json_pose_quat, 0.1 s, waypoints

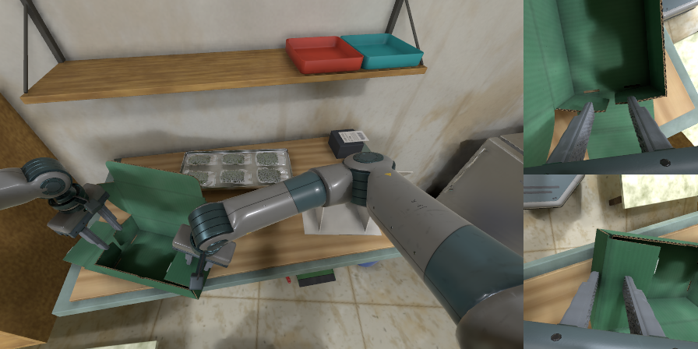R 397 169 926, 14 30 -94, 20 92 32, 37. L 477 446 923, 3 -4 -100, -97 22 -3, 51. Base. Head 0 46. Camera 134 1 1540, 69 0 -72, 0 -100 0
{"right": {"position": [0.397, 0.169, 0.926], "rotation": [0.054, 0.112, 0.979, 0.159], "gripper": 0.037}, "left": {"position": [0.477, 0.446, 0.923], "rotation": [0.001, 0.622, -0.782, 0.023], "gripper": 0.051}, "base": [0.000, 0.000, 0.000], "head": [-0.002, 0.802]}

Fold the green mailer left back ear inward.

{"right": {"position": [0.398, 0.171, 0.918], "rotation": [0.051, 0.111, 0.985, 0.121]}, "left": {"position": [0.475, 0.447, 0.914], "rotation": [0.008, 0.622, -0.783, 0.021], "gripper": 0.052}, "base": [0.000, 0.000, -0.001], "head": [-0.002, 0.786]}
